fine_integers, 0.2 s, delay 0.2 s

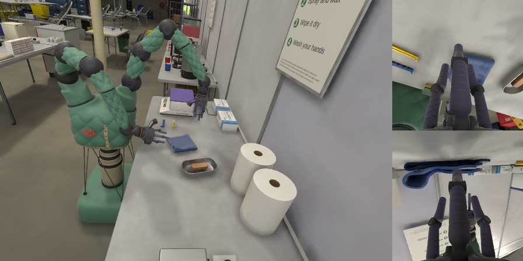R 186 408 59, -32 87 -38, -75 -48 -47, 56. L 50 620 155, 0 0 -100, 49 87 0, 38. Camera 1212 427 759, -84 14 -52, 8 99 14
18591,40829,5917,-19486,7024,8966,5564,4979,61992,15460,8022,30334,45,3807

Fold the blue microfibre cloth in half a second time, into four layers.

17917,41259,5167,-19642,7117,8885,5564,4988,61970,15386,8024,30331,9,3806
